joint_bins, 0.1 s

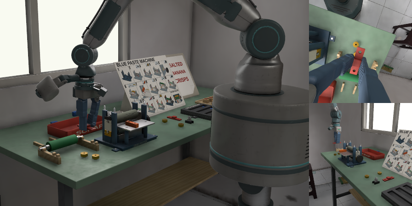R joints -33 51 96 4 31 34, 515 329 120, 0 4 -100, 6 100 4, 19. Torso joints 293. Camera -431 1232 533, 57 -79 -24, -81 -59 2

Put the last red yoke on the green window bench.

124 137 121 130 125 130 36 128
